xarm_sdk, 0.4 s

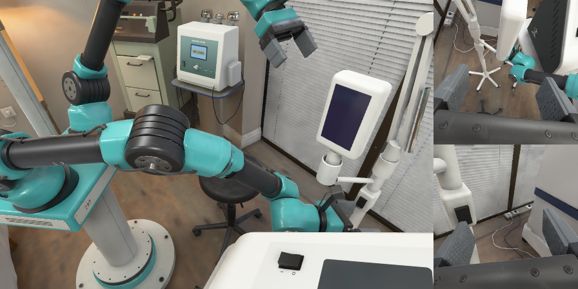R 944 -181 845, 99 13 -9, 15 -96 26, 94. L 745 2 1206, 52 -56 -64, -73 -68 0, 94. Camera 644 -579 1393, -12 77 -62, 99 13 -4
right.set_servo_cartesian([944.1, -181.5, 844.5, 109.0, -74.2, 79.1])
right.set_gripper_position(850)
left.set_servo_cartesian([744.6, 1.9, 1205.9, 179.9, -50.4, -47.0])
left.set_gripper_position(849)

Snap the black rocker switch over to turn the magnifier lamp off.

right.set_servo_cartesian([863.3, -190.2, 847.5, 109.1, -74.2, 79.0])
left.set_servo_cartesian([744.7, 1.7, 1205.8, 179.9, -50.3, -47.0])
